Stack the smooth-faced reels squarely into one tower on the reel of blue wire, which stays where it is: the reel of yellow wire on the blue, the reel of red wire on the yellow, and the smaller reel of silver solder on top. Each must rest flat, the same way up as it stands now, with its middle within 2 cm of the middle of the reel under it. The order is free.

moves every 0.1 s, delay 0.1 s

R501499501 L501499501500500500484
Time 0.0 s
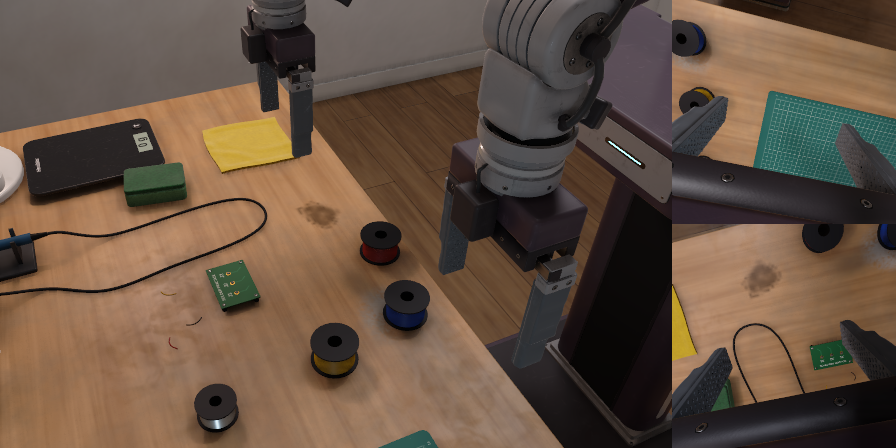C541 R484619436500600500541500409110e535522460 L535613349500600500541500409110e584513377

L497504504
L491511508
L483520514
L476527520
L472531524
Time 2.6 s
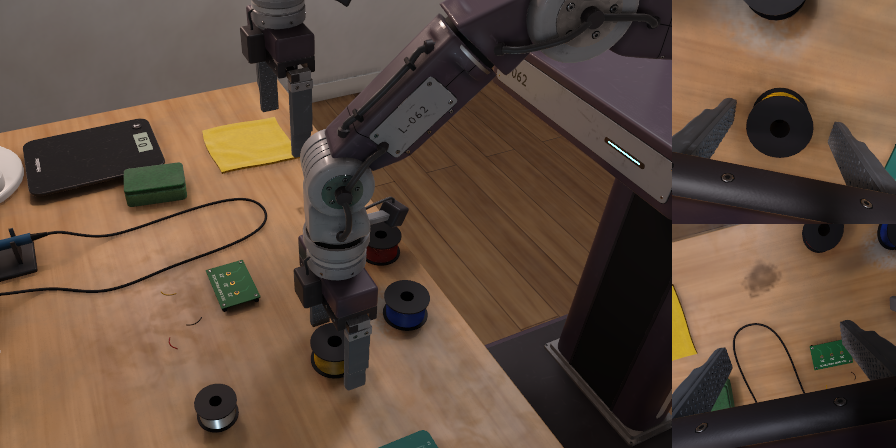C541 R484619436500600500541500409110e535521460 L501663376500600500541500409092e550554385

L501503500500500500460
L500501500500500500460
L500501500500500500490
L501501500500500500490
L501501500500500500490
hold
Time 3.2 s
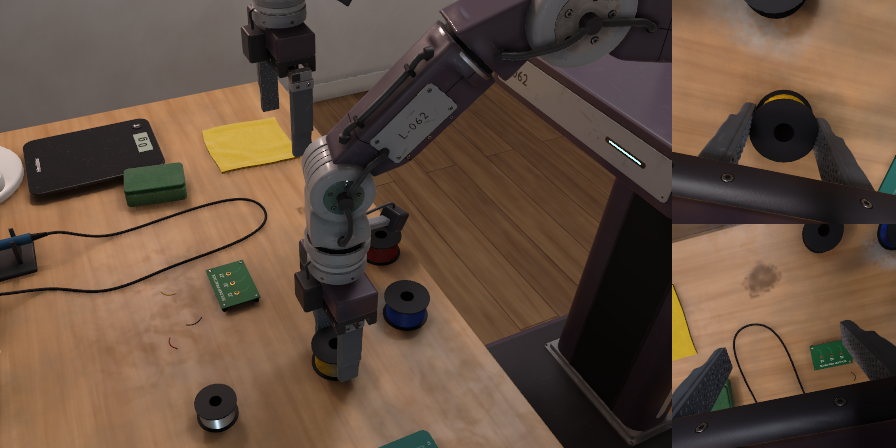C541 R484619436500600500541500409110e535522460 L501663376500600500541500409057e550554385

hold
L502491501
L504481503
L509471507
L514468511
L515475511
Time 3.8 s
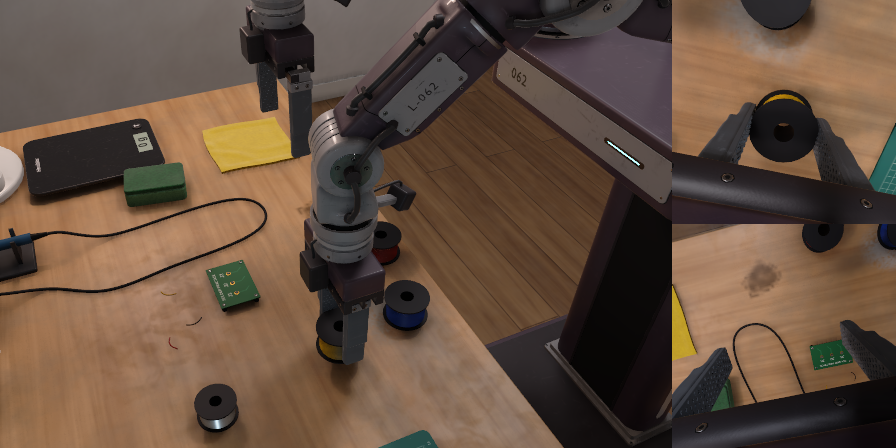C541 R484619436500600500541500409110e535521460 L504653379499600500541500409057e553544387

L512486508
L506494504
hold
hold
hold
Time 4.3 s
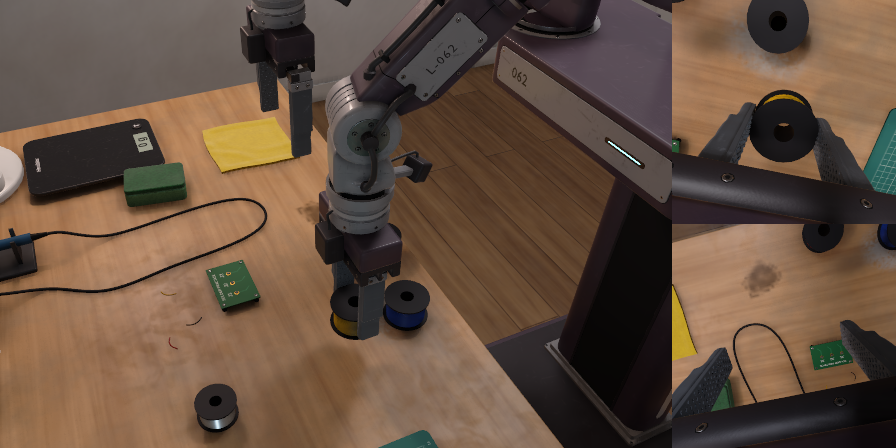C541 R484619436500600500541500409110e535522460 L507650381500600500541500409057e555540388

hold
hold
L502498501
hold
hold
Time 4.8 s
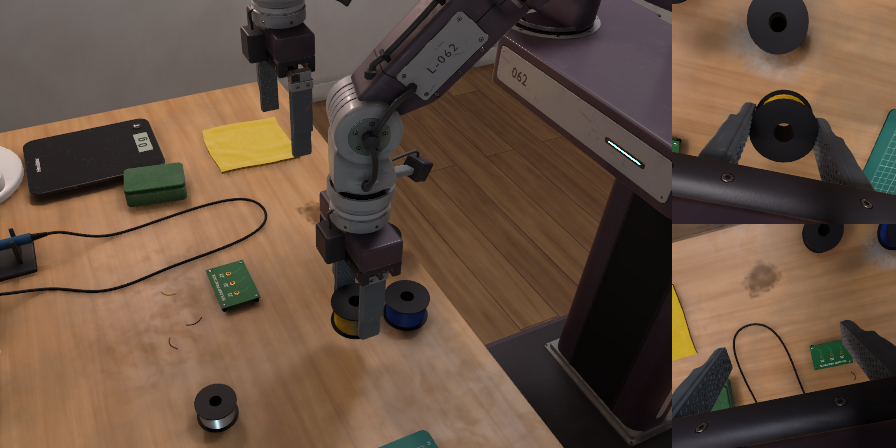C541 R484619436500600500541500409110e535522460 L507649381500600500541500409057e555539388

L501499500
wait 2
L512496509
L525494520
L534495528
L537499530
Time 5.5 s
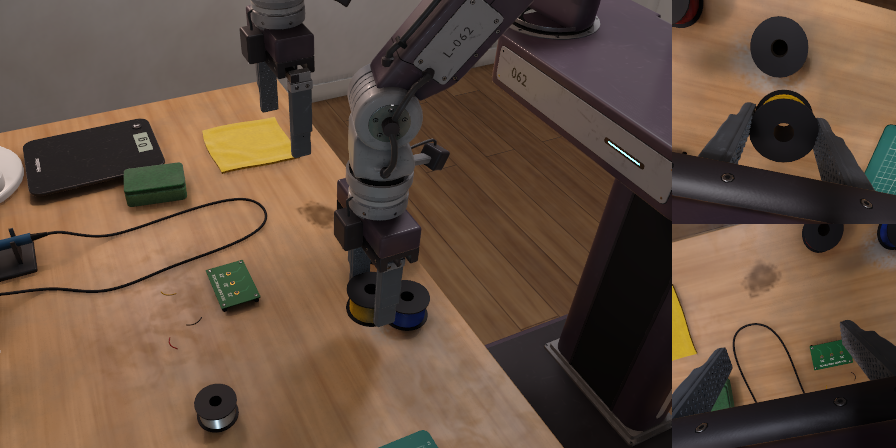C541 R484619436500600500541500409110e535522460 L516648388499600500541500409057e559532392

L530507524
L519514516
L509515507
L503511502
L502506501
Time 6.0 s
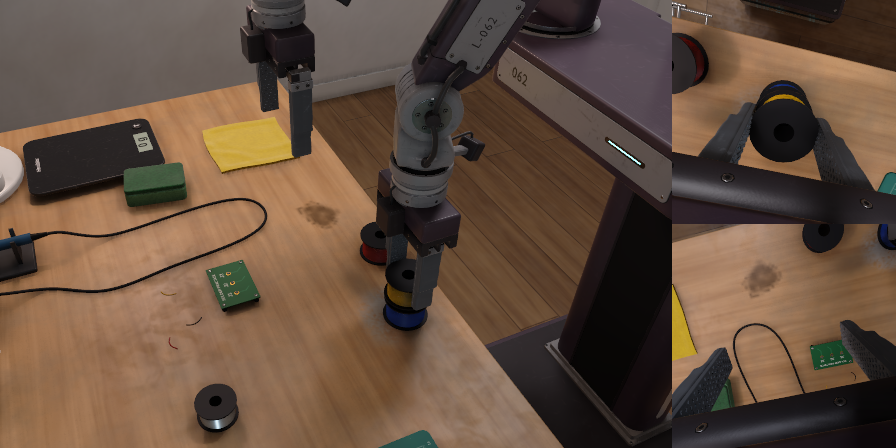C541 R484619436500600500541500409110e535522460 L524654396500600500541500409057e559532396

L502502500
L501500500
hold
hold
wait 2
L501500500500500500537
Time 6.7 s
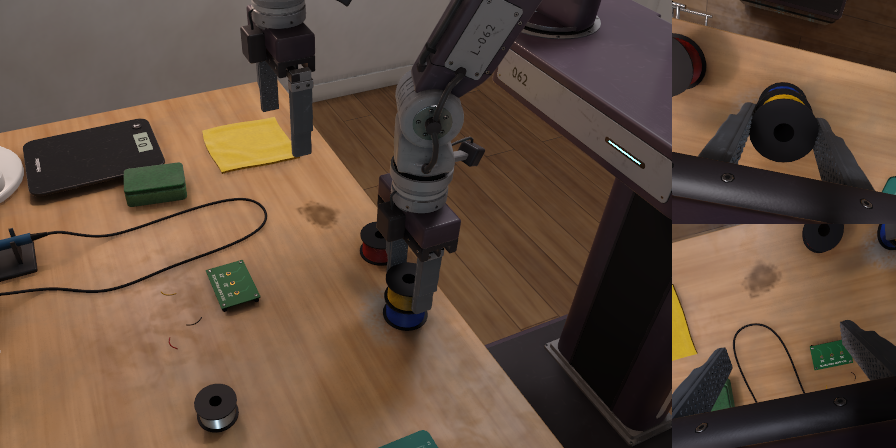C541 R484619436500600500541500409110e535522460 L525655396500600500541500409057e559533396

hold
hold
hold
hold
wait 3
L501487500
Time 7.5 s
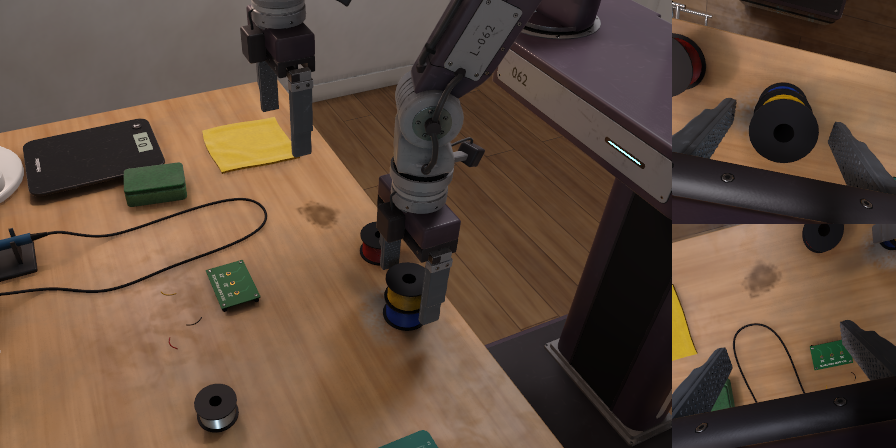C541 R484619436500600500541500409110e535522460 L525655396500600500541500409094e558533396

L500473501
L500462507
L499460516
L496472530
L492491542
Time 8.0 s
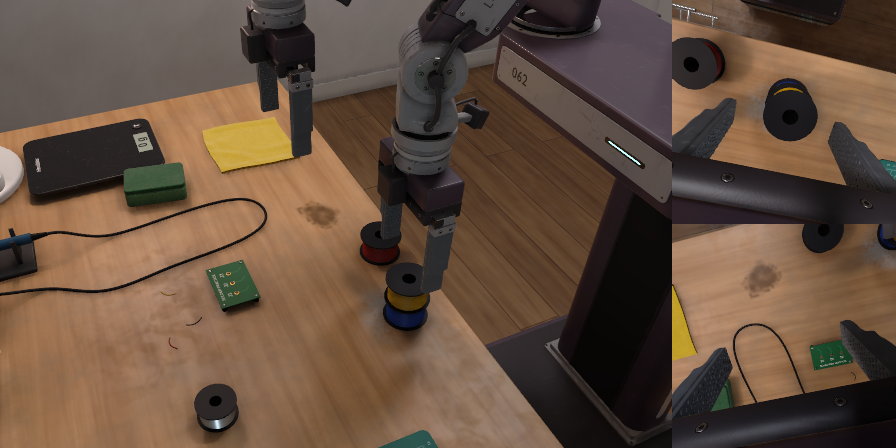C541 R484619436500600500541500409110e535522460 L524639400499600500541500409094e566523400

L490508547
L490518546
L493522539
L495523530
L497519518
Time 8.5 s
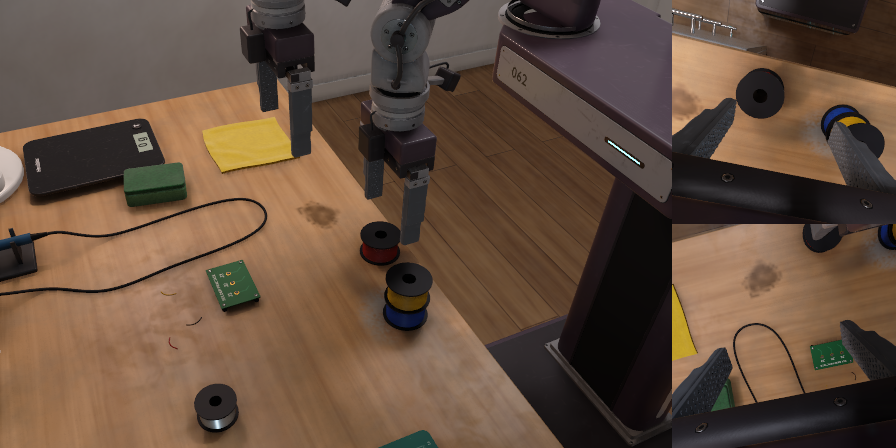C541 R484619436500600500541500409110e535522460 L519646422501600499541499409094e561532413

L499514509
L500508503
hold
hold
hold
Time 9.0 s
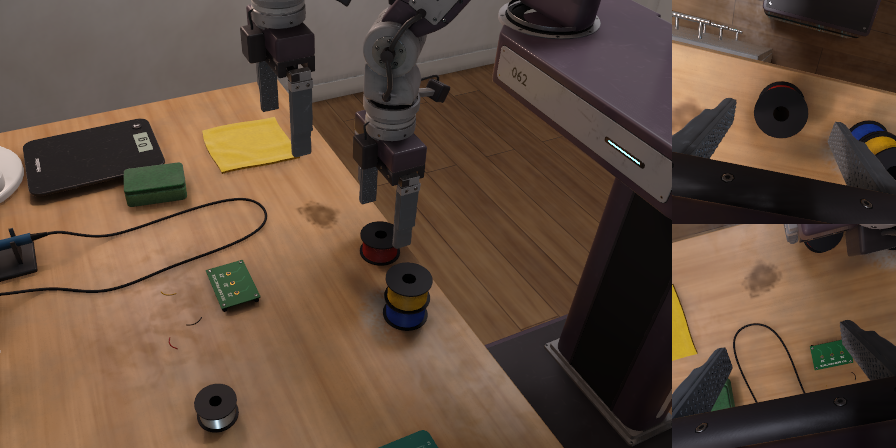C541 R484619436500600500541500409110e535522460 L518651426500600500541500409094e559536414

L501509500
L500520500
L500524499
L501522499
L501516500
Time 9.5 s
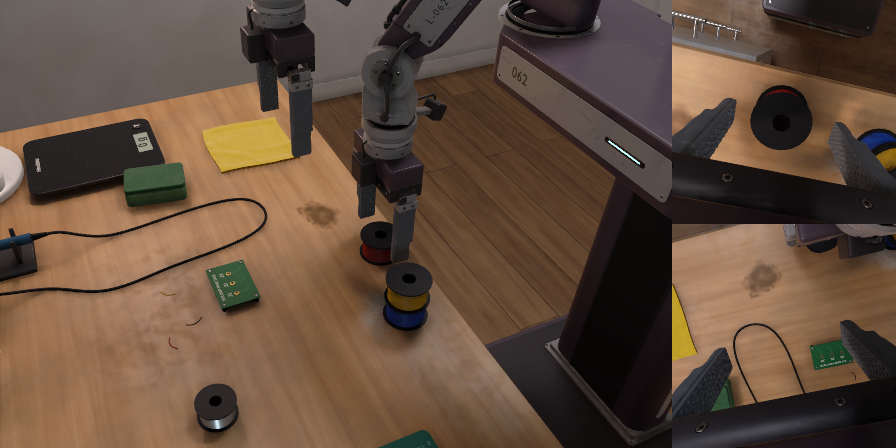C541 R484619436500600500541500409110e535522460 L518660426501600500541500409094e556542415

L500510500500500501460
L501505500500500501460
L501502500500500500460
L501500500500500500460
L501500500500500500490
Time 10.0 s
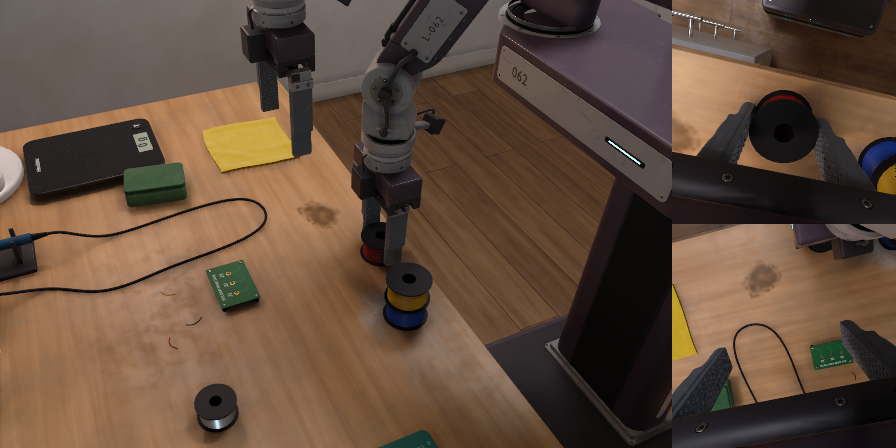C541 R484619436500600500541500409110e535522460 L518663426500600500541500409058e555544416

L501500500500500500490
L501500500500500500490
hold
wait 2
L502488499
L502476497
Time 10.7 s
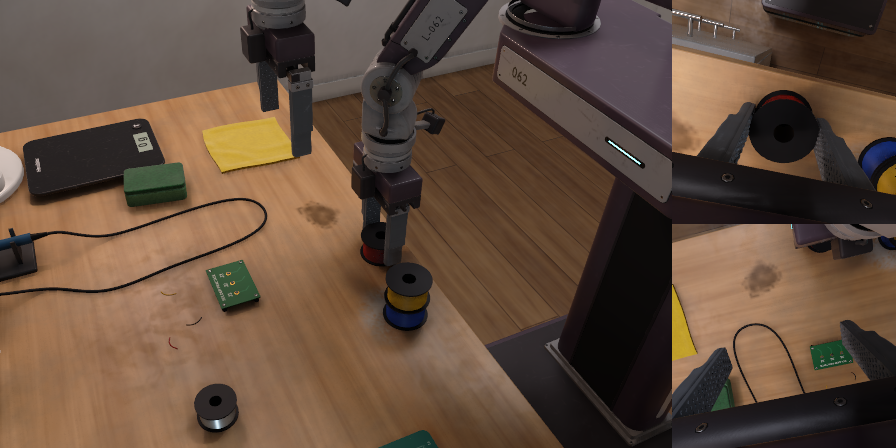C541 R484619436500600500541500409110e535522460 L518663426500600500541500409058e555543416

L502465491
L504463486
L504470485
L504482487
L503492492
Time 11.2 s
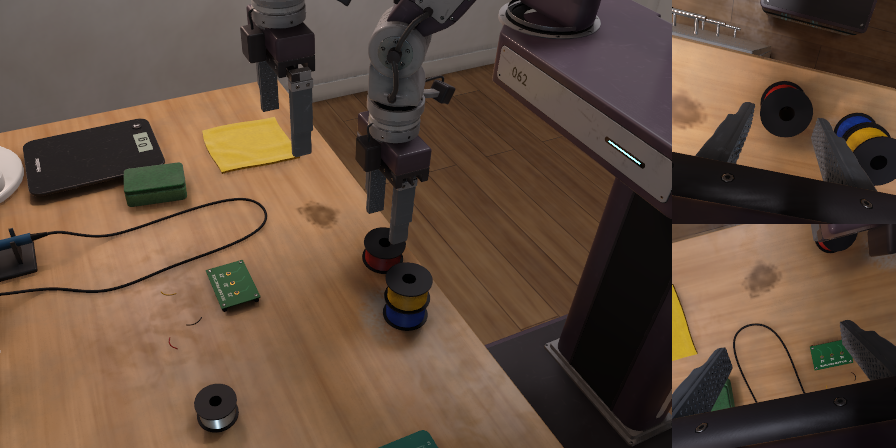C541 R484619436500600500541500409110e535522460 L519647421500600500541500409059e561531410

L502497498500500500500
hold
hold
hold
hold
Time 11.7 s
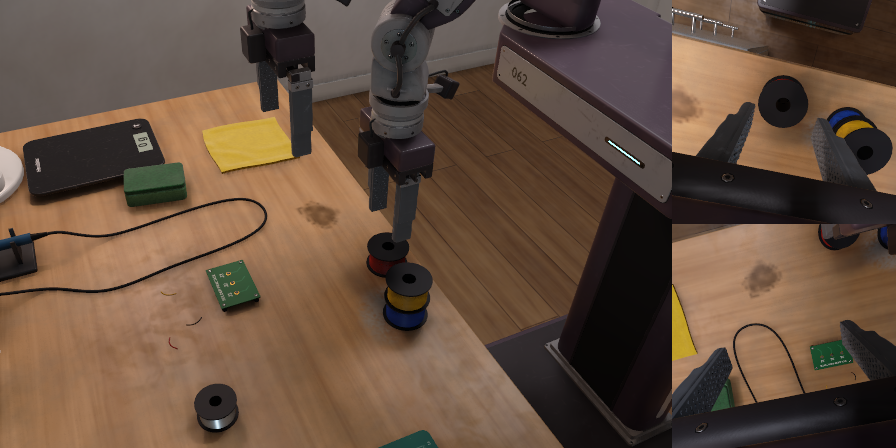C541 R484619436500600500541500409110e535522460 L519646420500600500541500409048e561531410

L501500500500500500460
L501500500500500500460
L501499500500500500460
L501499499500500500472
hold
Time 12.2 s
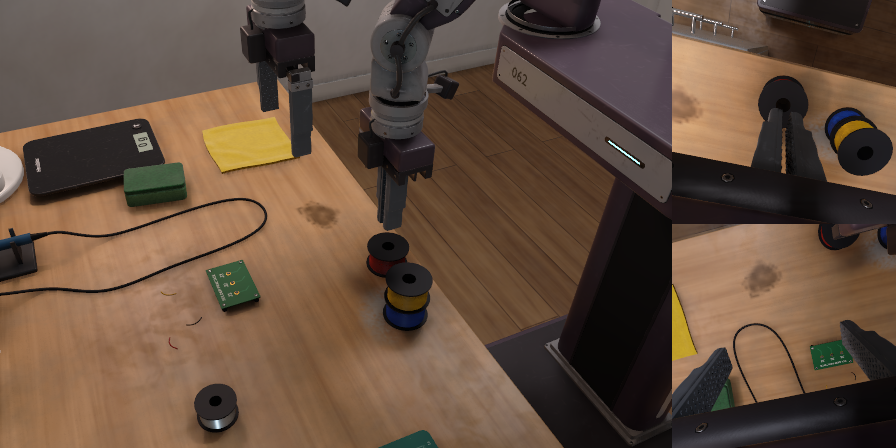C541 R484619436500600500541500409110e535522460 L519646420500600500541500409000e561531410

L501500500500500500540
L502502501500495500540
L503505502500488500540
L504508502500484500540
L503509502500482501540
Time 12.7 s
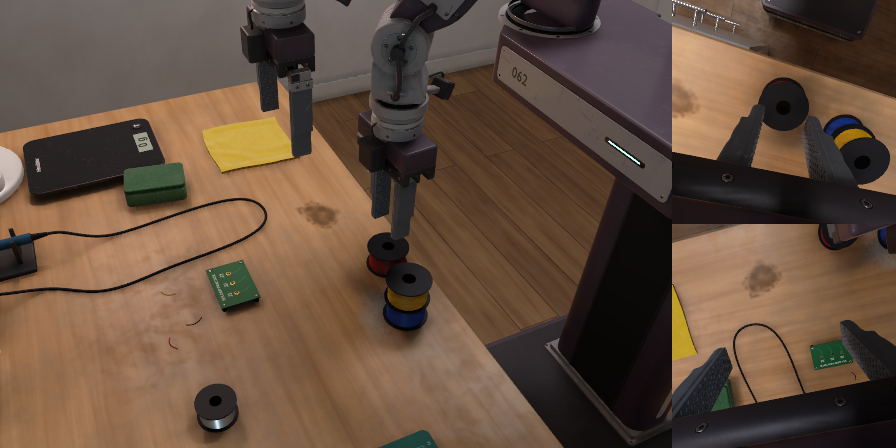C541 R484619436500600500541500409110e535522460 L520649420500600500553500415061e561532411

L502507501500482501532
L502504500500482500500
L501502500500487500500
hold
hold
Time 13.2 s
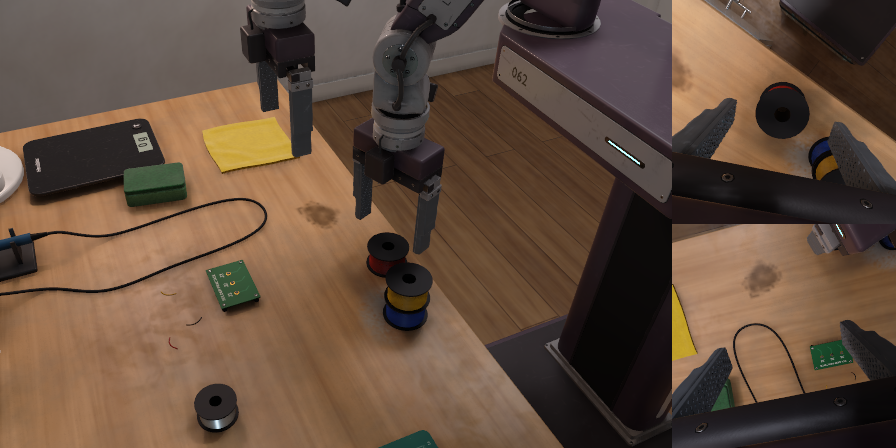C541 R484619436500600500541500409110e535522460 L520651421500600500573500431093e560534411

L501501499
L500510499
L499519499
L499523500
L500522500
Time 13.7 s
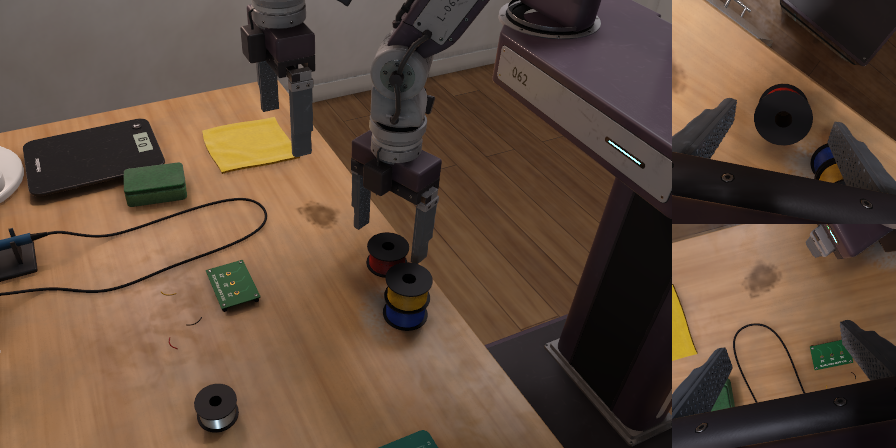C541 R484619436500600500541500409110e535522460 L520658420500600500573500431093e557539412

L500517500
L501510500500499501460
L501505500500499501460
L501502499500500500460
L501500499500500500460
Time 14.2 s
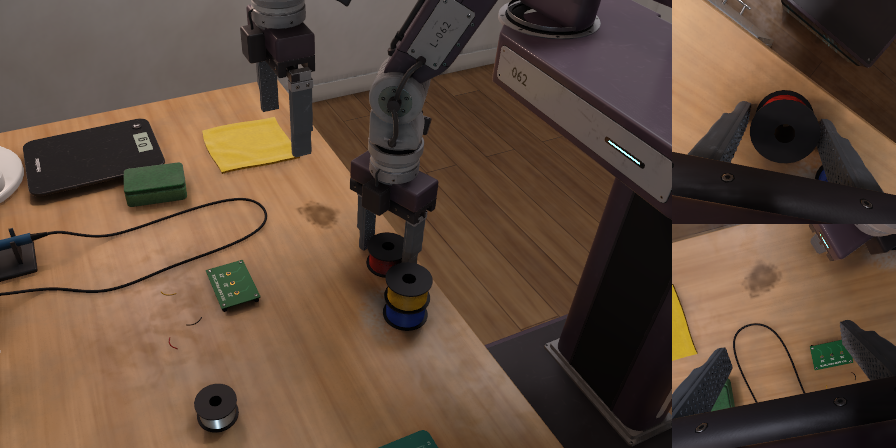C541 R484619436500600500541500409110e535522460 L520664420500600500573500432059e555543412

L501500500500500500490
L501500500500500500490
L501500500500500500490
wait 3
L501490500
L501478500
L501467500
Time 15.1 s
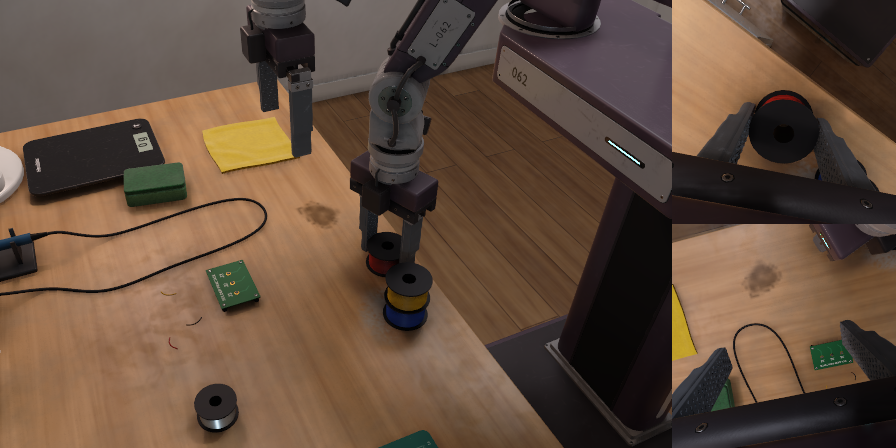C541 R484619436500600500541500409110e535522460 L519661421500600500573500432058e556540412

L502463500
L501469500
L501479500
L501490500
hold
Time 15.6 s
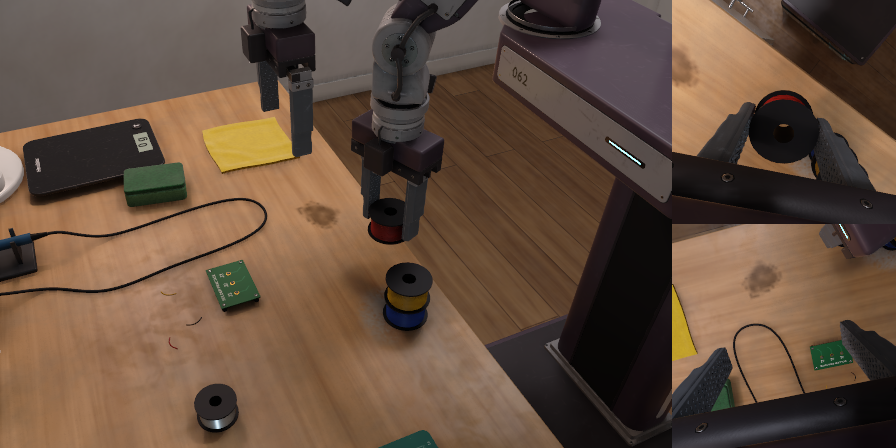C541 R484619436500600500541500409110e535522460 L520646421500600500573500432058e561531411

hold
hold
hold
L501499499
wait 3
L503491494
L505482485
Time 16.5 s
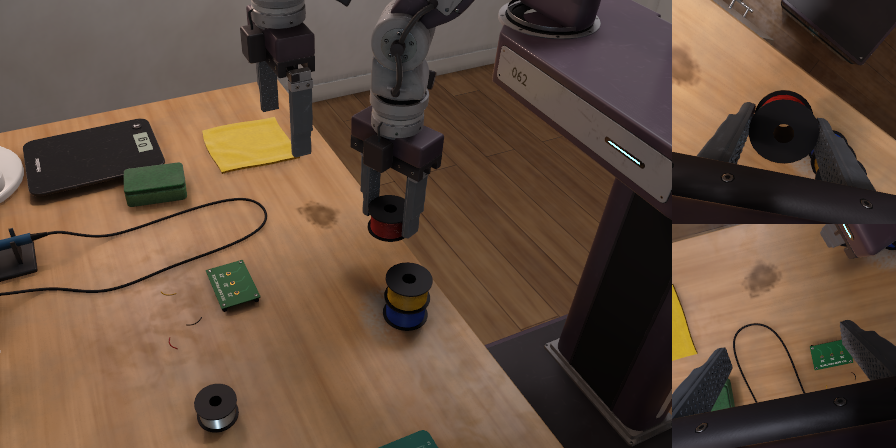C541 R484619436500600500541500409110e535522460 L520645420500600500573500432058e562530410

L508482470
L511488457
L511496454
L509503459
L506509472
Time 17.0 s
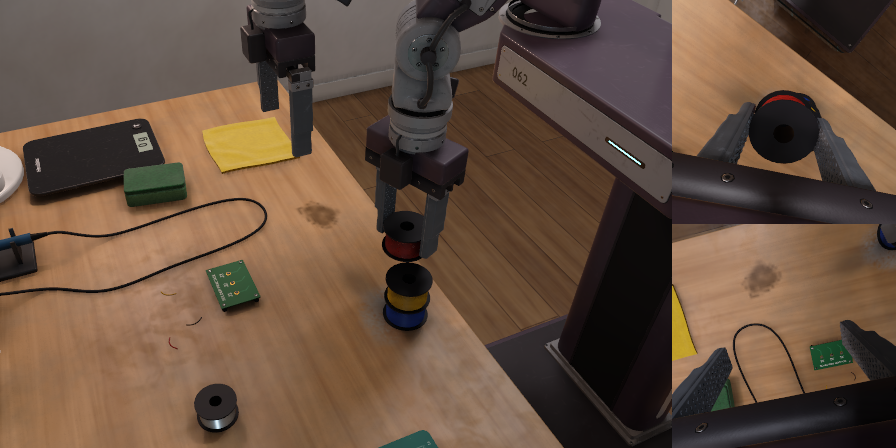C541 R484619436500600500541500409110e535522460 L524641400500600501573501432058e565524399

L505513485
L503512494
L501508498
L501505500
L501502500
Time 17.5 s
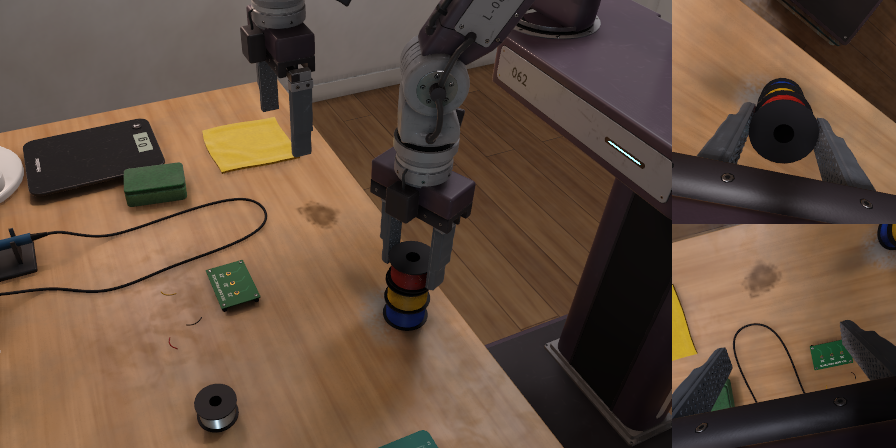C541 R484619436500600500541500409110e535522460 L525646396500600500573500432058e563527397

L501500500
hold
L501500500
hold
L501500500500500500536
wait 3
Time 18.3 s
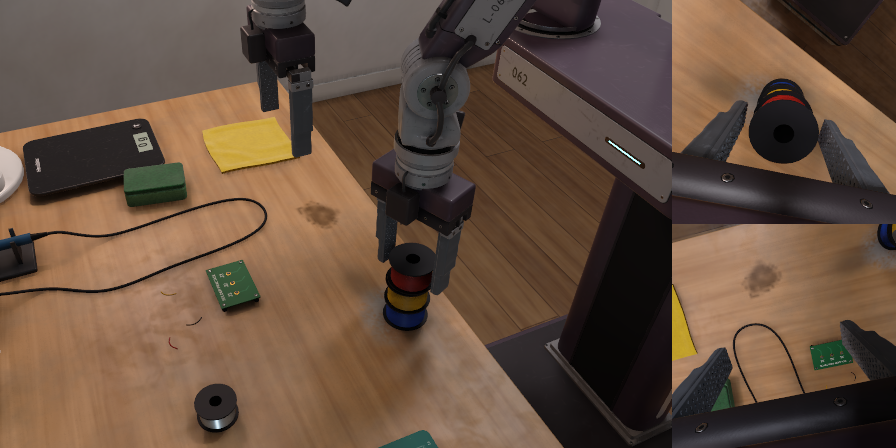C541 R484619436500600500541500409110e535522460 L525647396500600500573500432094e563527397

hold
hold
L500488499
L498477498500501500500
L492468493500506500500
L484466487500512500487
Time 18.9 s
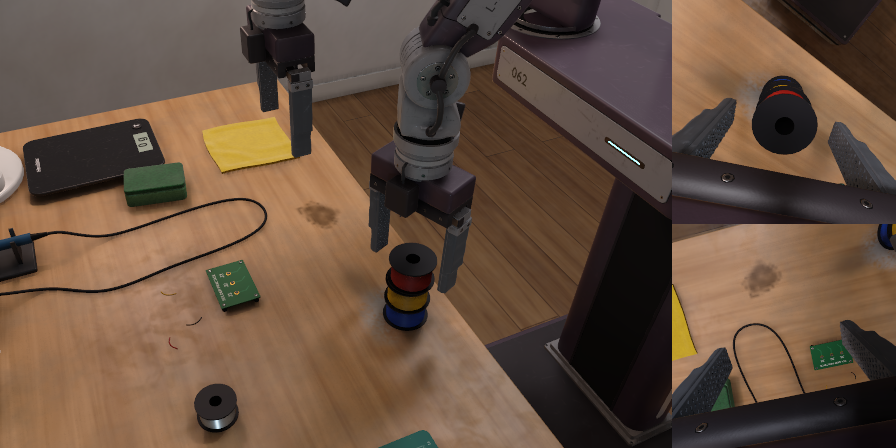C541 R484619436500600500541500409110e535522460 L524641395500600500572500431094e566523396

L473479479500514500500
L465496473500513500500
L461510471497513504500
L460517471495513509500
L462520472494514511500
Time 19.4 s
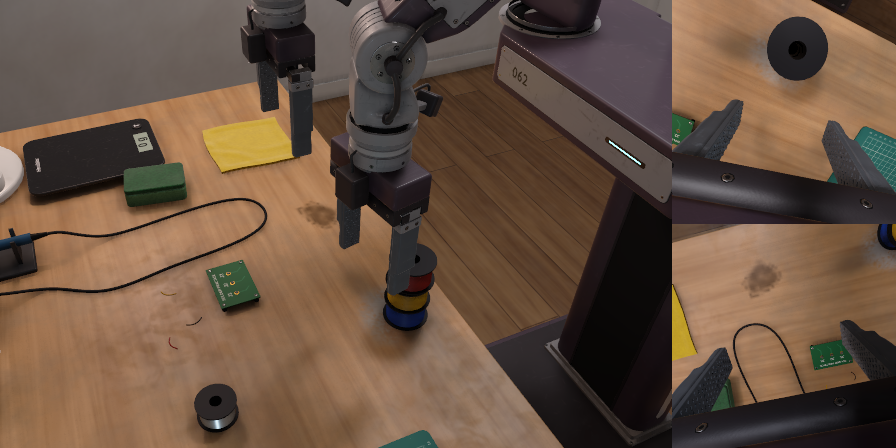C541 R484619436500600500541500409110e535522460 L507636383496600498553500415081e560531390

L462520473494515512500
L461520473494515513500
L461520473495514513500
L460518472495512513500
L460515472496509513500
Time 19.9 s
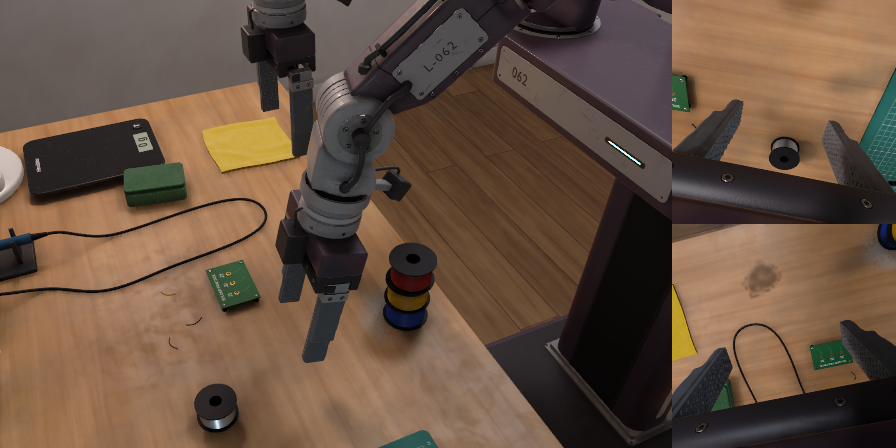C541 R484619436500600500541500409110e535521460 L487647369475597493530501404081e554544383

L465510476496504513500
L471506479496500514500
L478502486496499514500
L485500491497499512500
L492500496498499508500
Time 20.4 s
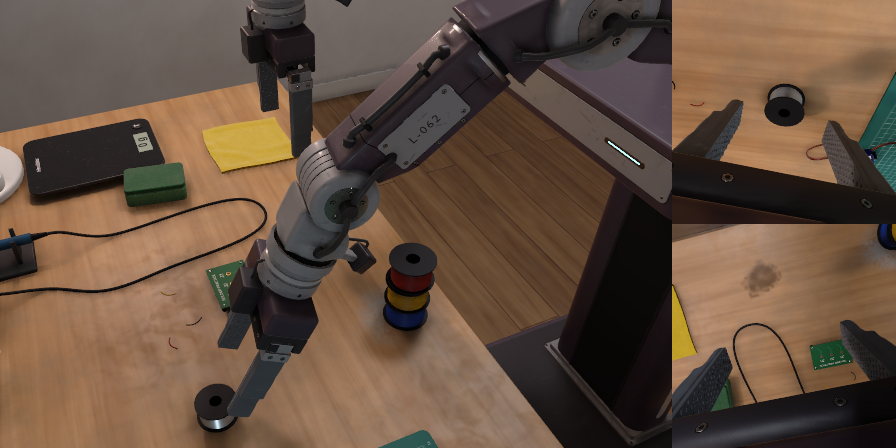C541 R484619436500600500541500409110e535521460 L471651358454588488525500403081e551552379

hold
hold
hold
hold
hold
L497508498
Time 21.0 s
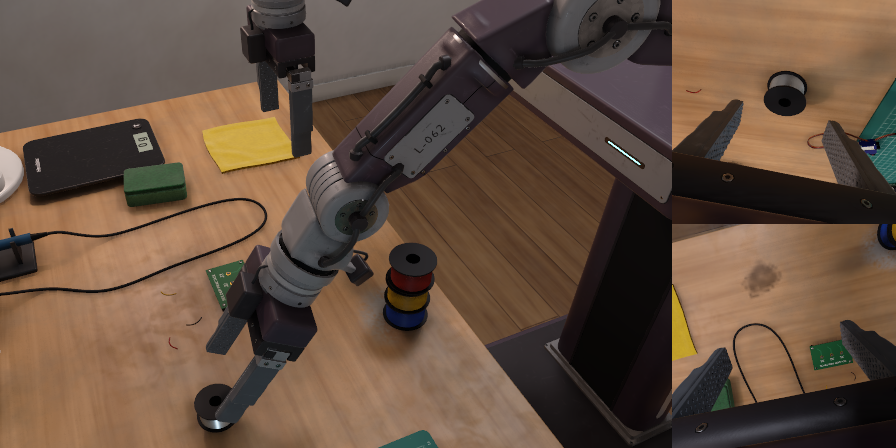C541 R484619436500600500541500409110e535521460 L469651357450586487525500403081e551553379

L493517497
L493522497
L494520498
L496515499
L497509500500500501460
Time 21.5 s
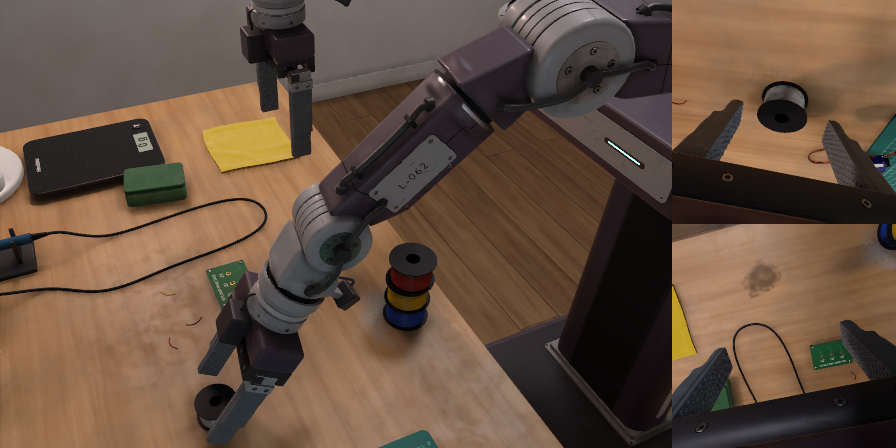C541 R484619436500600500541500409110e535521460 L466661356451586487525500403081e549564378

L499504501500500501460
L500502501500500500460
L500500500500500500460
L501499500500500500460
L501499500500500501490
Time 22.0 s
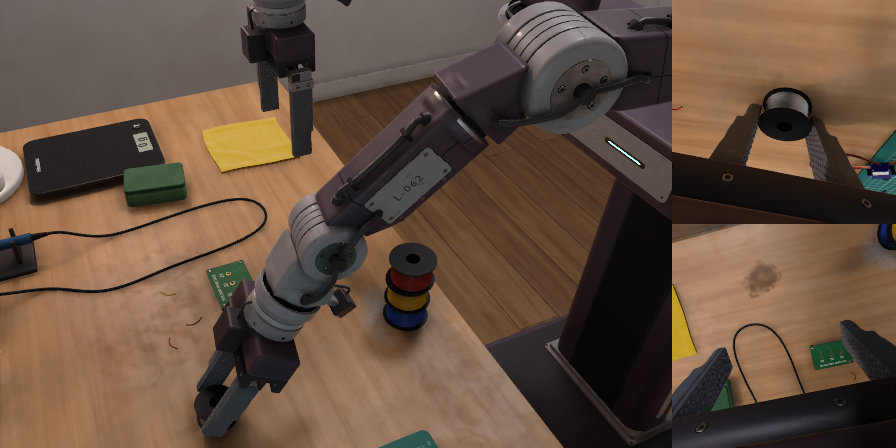C541 R484619436500600500541500409110e535521460 L465663356451586487525500403047e549566378

L501499500500500501490
L501499500500500500490
hold
hold
hold
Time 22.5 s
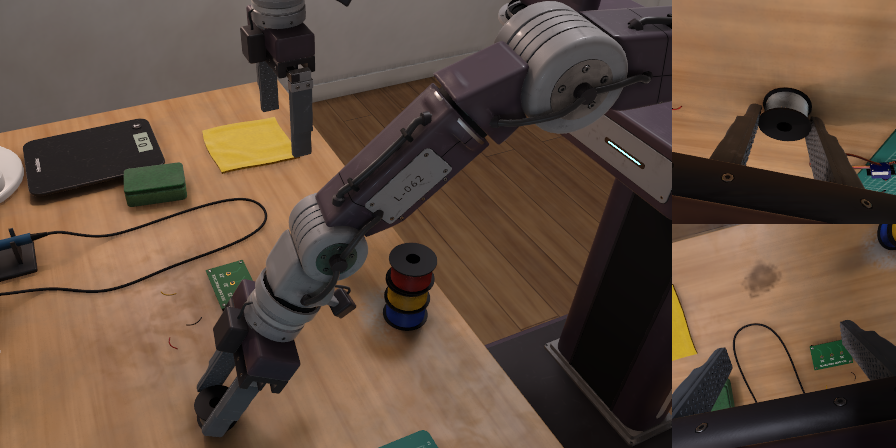C541 R484619436500600500541500409110e535521460 L465662356450586487525500403046e549566378

hold
hold
L501499501
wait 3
L502487502
L504475503
L509465506
L514463510500501500500
L514470510
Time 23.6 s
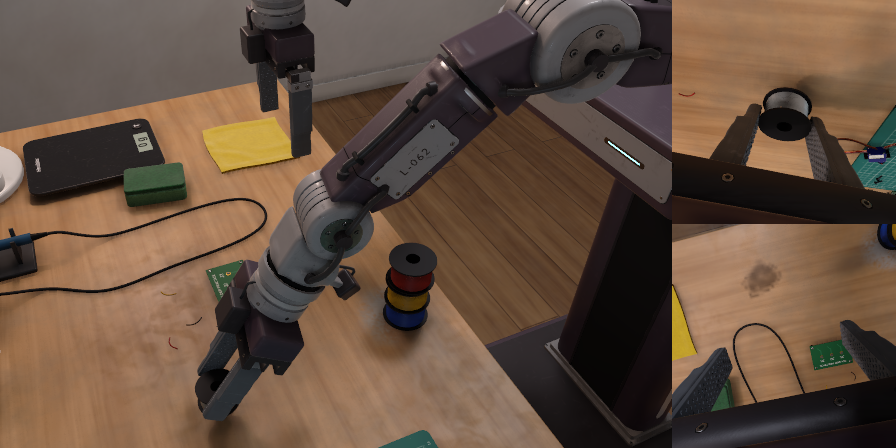C541 R484619436500600500541500409110e535521460 L467652358450585487525500403046e551552380

L511481507
L506491504
hold
hold
L501498500
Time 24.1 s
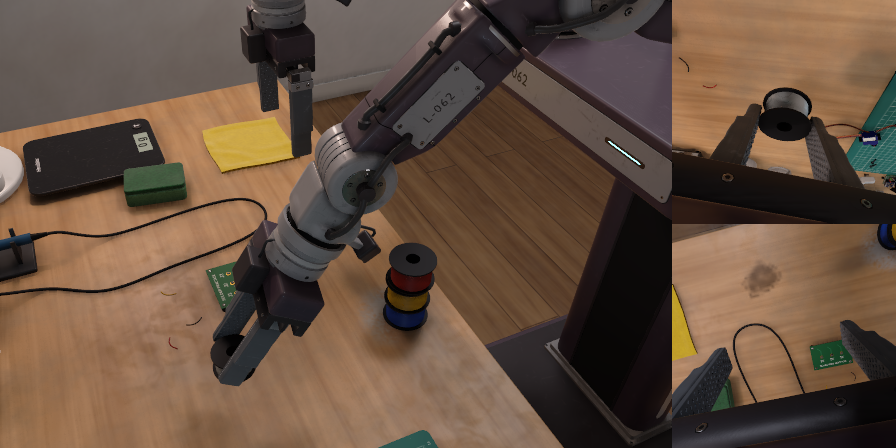C541 R484619436500600500541500409110e535522460 L471645360450586488525500403046e553546381

L503497501
L509491506500501500500
L517485512500502500500
L529482520500503500500
L538482526500503499500
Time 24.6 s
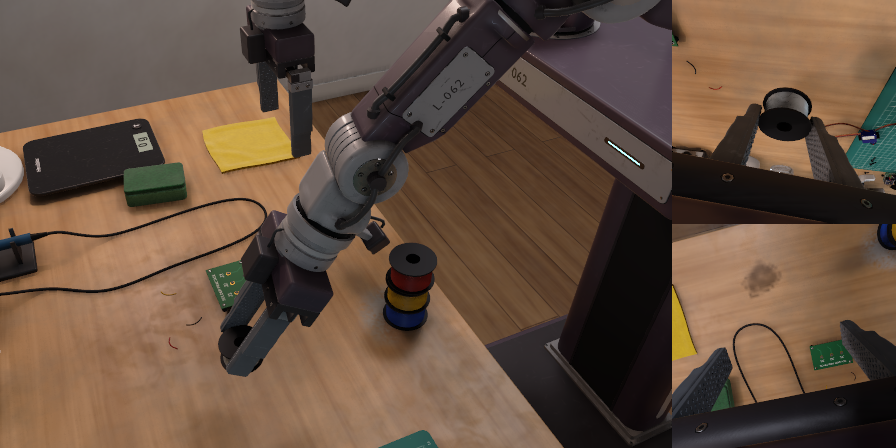C541 R484619436500600500541500409110e535521460 L476641364449585488523500403046e557537383

L543485529500504499500
L544488531500505499500
L545490531500505499500
L545491532500505499500
L546491533500506499500
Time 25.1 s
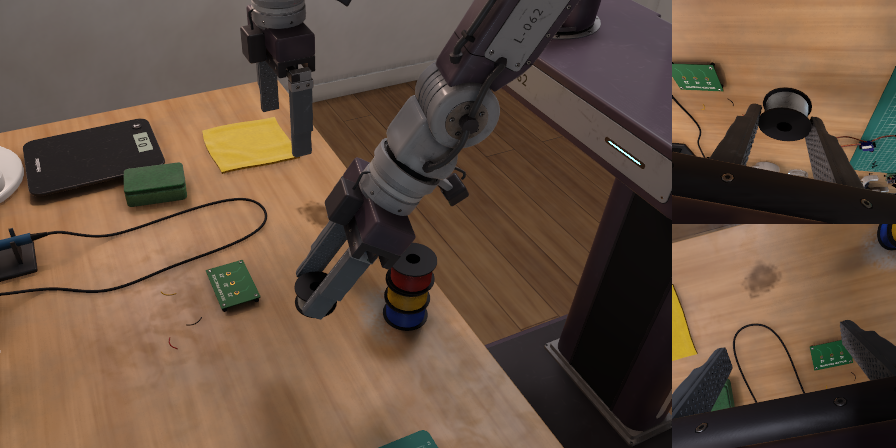C541 R484619436500600500541500409110e535522460 L498634379448585492515500401046e569521390

L547491533500507499500
L545494532501507499500
L540499528501507499500
L529506520501505499500
L517512512500503500500
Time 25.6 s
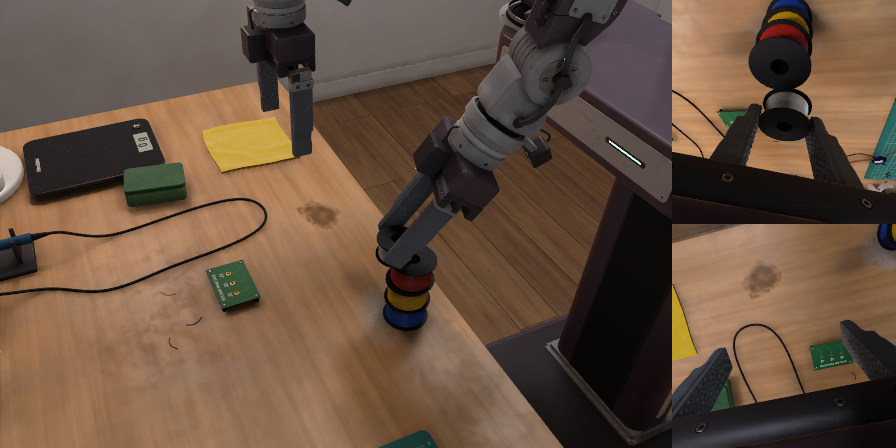C541 R484619436500600500541500409110e535522460 L520632394448586498504500400046e577514396

L508513506500502500500
L504509502
L502505500
L501502500
hold
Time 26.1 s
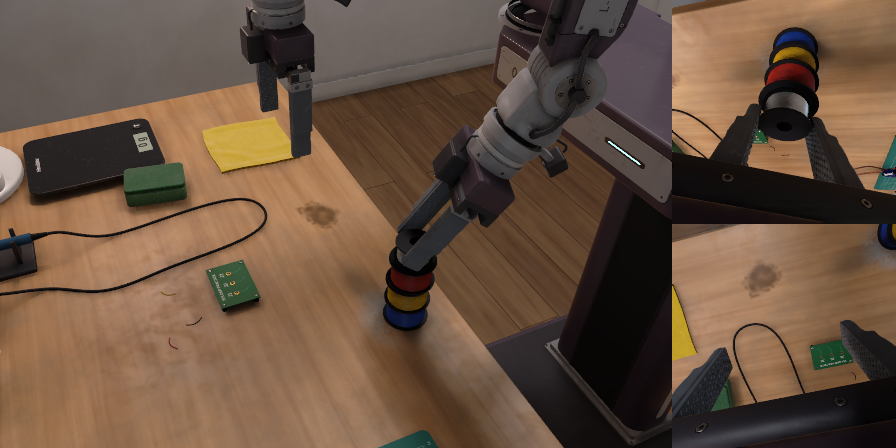C541 R484619436500600500541500409110e535522460 L523637396448586499501500400046e573517397

L501500500
hold
hold
L501500500500500500535
hold
hold
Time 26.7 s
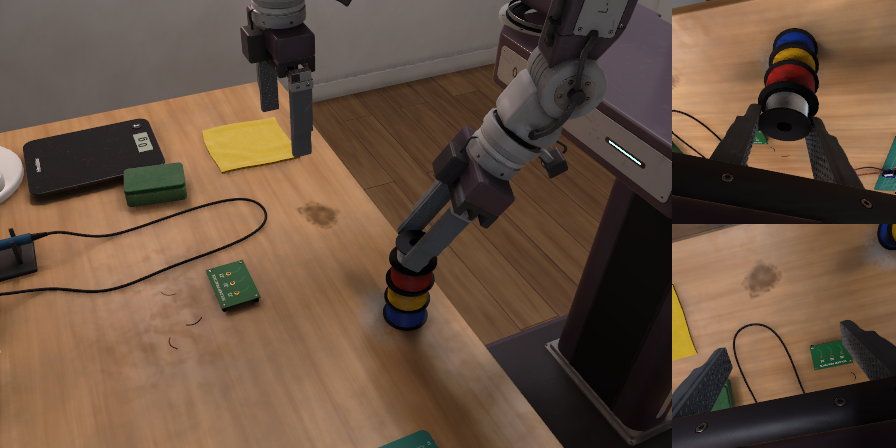C541 R484619436500600500541500409110e535522460 L523637396449586499501500400061e573517397

hold
hold
hold
L501494500
L500485499
L501474497
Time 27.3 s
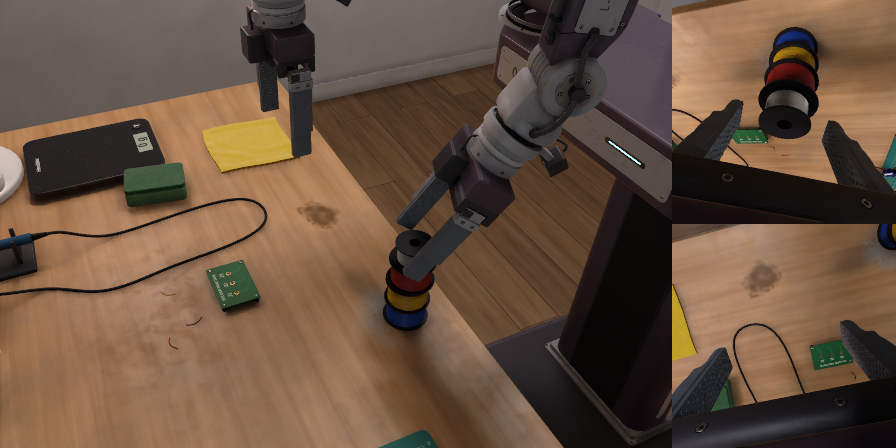C541 R484619436500600500541500409110e535522460 L523634396448586499501500400081e576515397

L502464495500499500500
L505459490500497500500
L508461483500494500500
L510469477500492500500
L512479475500492500500
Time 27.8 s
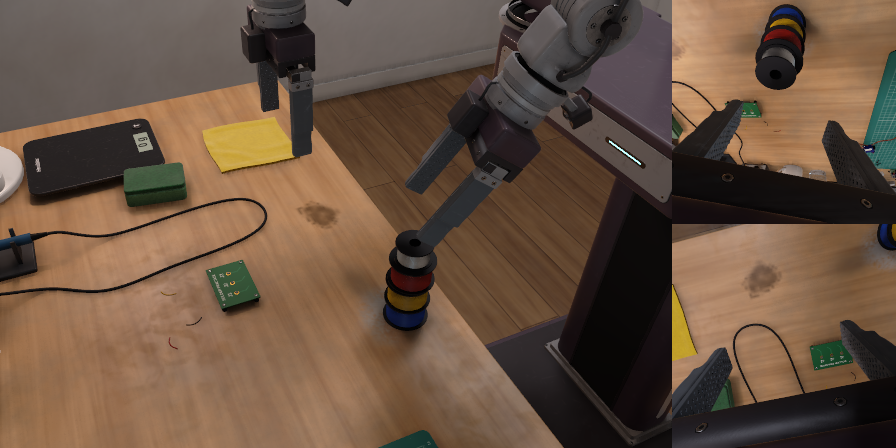C541 R484619436500600500541500409110e535522460 L526616389448585496509500400081e596505395

L511488478500493500500
L508494483500494500500
L505498489
L503499494
hold
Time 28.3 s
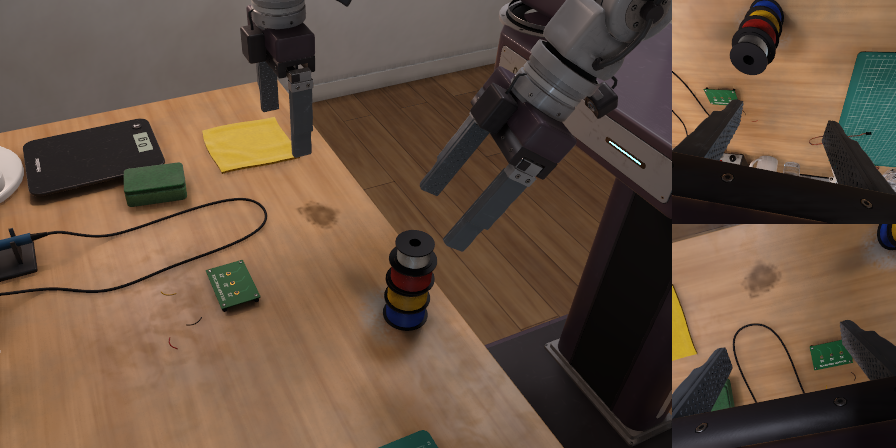C541 R484619436500600500541500409110e535522460 L529612382449586492517500401081e601503394

hold
hold
hold
hold
hold
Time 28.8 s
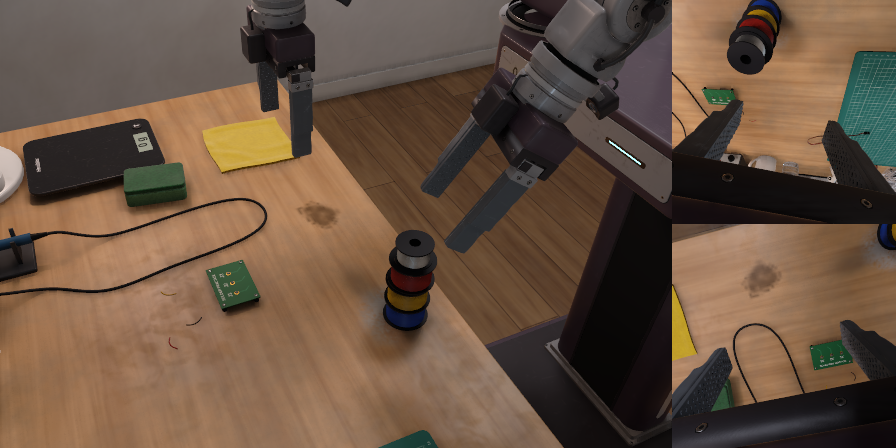C541 R484619436500600500541500409110e535522460 L529612382449586492517500401081e601503394

hold
hold
hold
hold
hold
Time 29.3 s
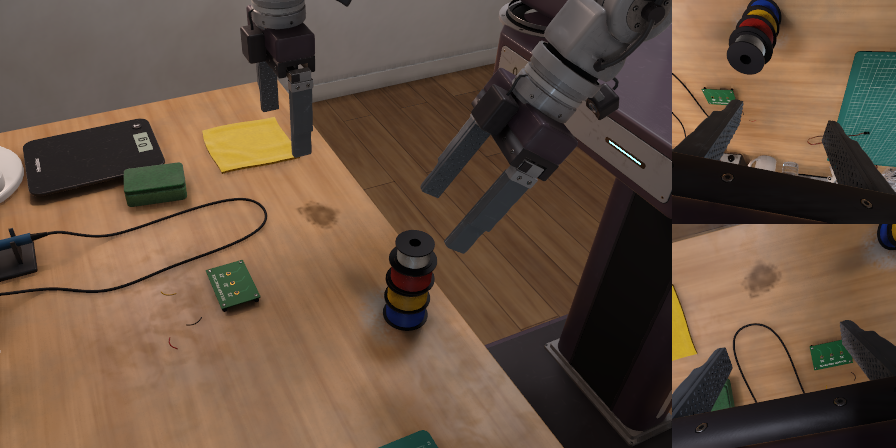C541 R484619436500600500541500409110e535522460 L529612382449586492517500401081e601503394

done
